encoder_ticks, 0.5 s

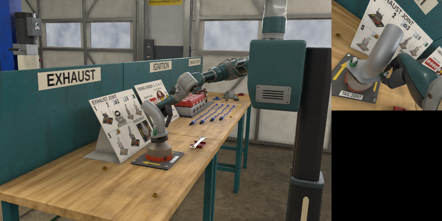R joints 73 57 -91 124 -144 75 -96, 500 -151 152, 2 1 -100, 99 -13 2, 7, tips 16 30 124, 15 60 126, 6 44 65, -10 42 57, -22 41 52. Torso joints 800. Base. Camera -4 1110 491, 36 -91 -20, -93 -37 2
2876,2693,1018,3458,406,2907,952,7,16,30,124,15,60,126,6,44,65,-10,42,57,-22,41,52,800,0,0,2048

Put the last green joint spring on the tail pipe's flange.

2875,2693,1017,3458,405,2907,952,16,16,23,125,15,69,126,6,43,68,-10,41,59,-22,40,54,800,0,0,2048
